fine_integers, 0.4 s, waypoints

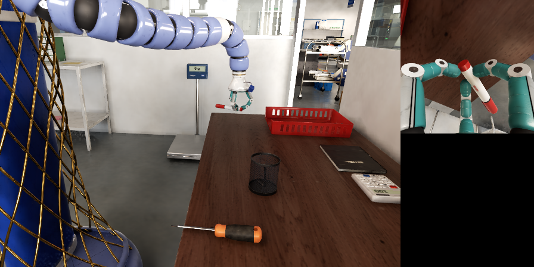R 679 380 95, 3 4 -100, -100 -8 -4, 20, tips 0 -20 131, 16 8 132, -15 6 131. Camera 630 -849 427, -9 93 -35, 99 10 1
67872,38046,9457,-22719,20959,13,1984,0,-1973,13140,1561,831,13237,-1526,586,13148

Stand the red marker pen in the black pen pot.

67847,38035,16395,-22725,20962,23,483,0,-1762,12914,722,411,12718,-837,729,12846
